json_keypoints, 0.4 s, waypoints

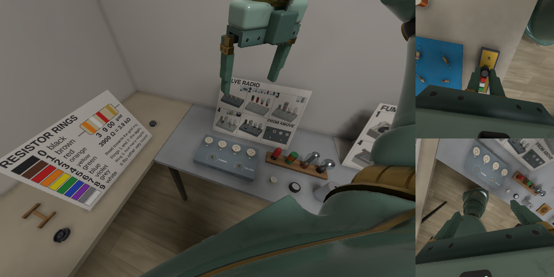R 341 -230 462, 0 0 -100, 0 -100 0, 110. L 153 604 82, 0 0 -100, -71 -71 0, 20. Base. Camera 123 -32 609, 58 -26 -77, -41 -91 0
{"right": {"points": [341.6, -229.9, 582.4, 341.2, -165.0, 462.3, 341.3, -295.0, 462.5]}, "left": {"points": [153.7, 604.4, 202.3, 139.3, 590.2, 82.4, 167.3, 618.4, 82.3]}, "base": [0.0, 0.0, 0.000]}

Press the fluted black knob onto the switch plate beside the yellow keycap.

{"right": {"points": [341.6, -229.8, 582.4, 341.2, -164.9, 462.4, 341.3, -294.9, 462.5]}, "left": {"points": [157.8, 587.7, 186.8, 150.5, 580.2, 66.9, 164.7, 594.5, 66.8]}, "base": [0.0, -0.1, 0.000]}
